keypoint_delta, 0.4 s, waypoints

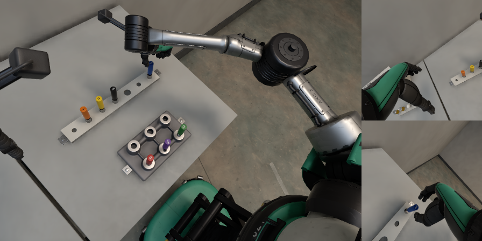R 18 545 443, 1 100 1, 50 -2 87, 38, tips 15 21 124, 23 73 126, 6 73 126, -10 40 66, -22 39 59. L -223 348 115, 0 100 0, 74 0 -67, 96, tips 15 12 123, 21 -106 124, 4 -106 125, -13 -107 122, -28 -104 102. Camera 664, 19 90 39, 98 -20 0

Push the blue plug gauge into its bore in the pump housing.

R499503500503499504498500496t500500500i500499500m500499499r500500500l500500499 L500500500
